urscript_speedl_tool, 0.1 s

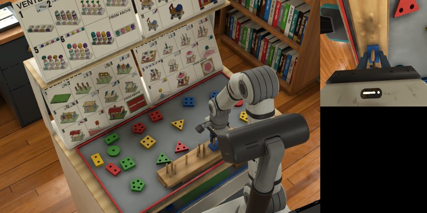R 183 1407 1078, 0 100 0, -56 0 83, 34. Base. Camera 2299, -2 74 68, 100 3 0

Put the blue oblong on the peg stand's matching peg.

speedl(in_tool([0.000, 0.000, 0.000, 0.00, 0.00, 0.00]), a=5)
rq_move(144)
set_base([0.000, 0.000, 0.00])
